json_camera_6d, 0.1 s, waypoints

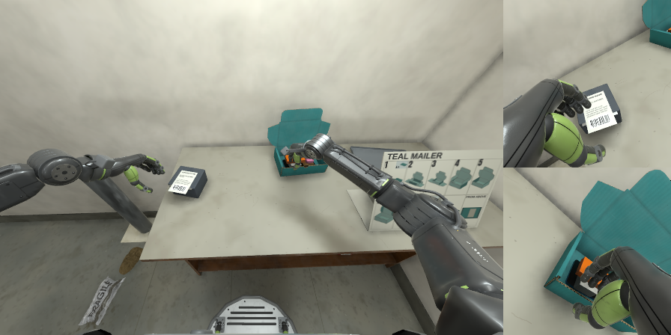R 184 -18 746, 0 64 77, -13 -76 64, 31, tips 15 24 124, 21 70 126, 4 70 126, -13 71 122, -27 73 109. L -315 40 553, 34 63 69, -13 76 -63, 58, tips 15 -10 124, 21 -83 125, 4 -83 125, -12 -83 121, -27 -85 109. Base. Head 0 46. Camera 1448, 0 -69 -72
{"right": {"position": [0.184, -0.018, 0.746], "rotation": [-0.992, 0.100, -0.079, -0.127, -0.759, 0.638], "gripper": 0.031, "thumb": [0.015, 0.024, 0.124], "index": [0.021, 0.070, 0.126], "middle": [0.004, 0.070, 0.126], "ring": [-0.013, 0.071, 0.122], "little": [-0.027, 0.073, 0.109]}, "left": {"position": [-0.315, 0.040, 0.553], "rotation": [0.929, -0.125, -0.348, -0.134, 0.763, -0.632], "gripper": 0.058, "thumb": [0.015, -0.010, 0.124], "index": [0.021, -0.083, 0.125], "middle": [0.004, -0.083, 0.125], "ring": [-0.012, -0.083, 0.121], "little": [-0.027, -0.085, 0.109]}, "base": [0.000, 0.000, 0.000], "head": [0.001, 0.800]}

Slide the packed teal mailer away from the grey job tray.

{"right": {"position": [0.184, -0.021, 0.750], "rotation": [-0.992, 0.098, -0.081, -0.127, -0.760, 0.638], "gripper": 0.031, "thumb": [0.015, 0.023, 0.125], "index": [0.021, 0.070, 0.126], "middle": [0.004, 0.070, 0.125], "ring": [-0.013, 0.071, 0.122], "little": [-0.027, 0.074, 0.109]}, "left": {"position": [-0.313, 0.040, 0.553], "rotation": [0.928, -0.125, -0.350, -0.134, 0.765, -0.629], "gripper": 0.058, "thumb": [0.015, -0.010, 0.124], "index": [0.021, -0.083, 0.125], "middle": [0.004, -0.084, 0.125], "ring": [-0.013, -0.083, 0.121], "little": [-0.027, -0.085, 0.109]}, "base": [0.000, 0.001, 0.001], "head": [0.003, 0.800]}
